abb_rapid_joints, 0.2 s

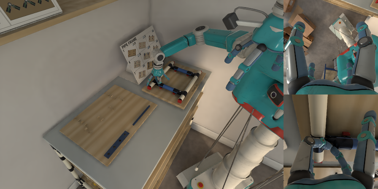R joints -17 75 -1 89 79 -74 -88, 254 -629 848, -3 6 -100, 15 99 5, 3, tips 0 -7 110, 85 0 117, 0 9 111, -78 0 121. L joints 132 18 -76 41 -57 115 -31, 417 -17 1390, 0 0 -100, 0 -100 0, 126, tips 0 73 123, 73 0 123, 0 -73 123, -73 0 123. Torso joints 523. Base. Camera 770 129 1616, -33 -64 -70, -89 45 0
T_ROB_R: MoveAbsJ [-16.9,74.7,-1.3,88.6,79.0,-74.2,-88.4], vmax, fine, tool0;
T_ROB_R: g_MoveTo 2.6;
T_ROB_R: Set_thumb [0.0,-7.3,110.0];
T_ROB_R: Set_index [85.1,0.0,117.5];
T_ROB_R: Set_middle [0.0,8.7,111.5];
T_ROB_R: Set_ring [-78.0,0.0,120.8];
T_ROB_L: MoveAbsJ [132.0,18.5,-76.0,41.2,-56.7,114.8,-30.8], vmax, fine, tool0;
T_ROB_L: g_MoveTo 126.1;
T_ROB_L: Set_thumb [0.0,72.7,123.1];
T_ROB_L: Set_index [72.8,0.0,123.1];
T_ROB_L: Set_middle [0.0,-72.8,123.1];
T_ROB_L: Set_ring [-72.8,0.0,123.1];
Set_torso [523.1];
Set_base [0.0,0.0,0.0];

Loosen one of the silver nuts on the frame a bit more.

T_ROB_R: MoveAbsJ [-17.2,74.8,-1.1,88.8,79.0,-74.1,-88.4], vmax, fine, tool0;
T_ROB_R: g_MoveTo 7.2;
T_ROB_R: Set_thumb [0.0,-10.3,109.9];
T_ROB_R: Set_index [85.1,0.0,117.6];
T_ROB_R: Set_middle [0.0,11.7,111.4];
T_ROB_R: Set_ring [-79.2,0.0,120.4];
T_ROB_L: MoveAbsJ [132.1,18.5,-76.0,41.3,-56.7,114.7,-30.7], vmax, fine, tool0;
Set_base [0.0,-0.1,0.0];
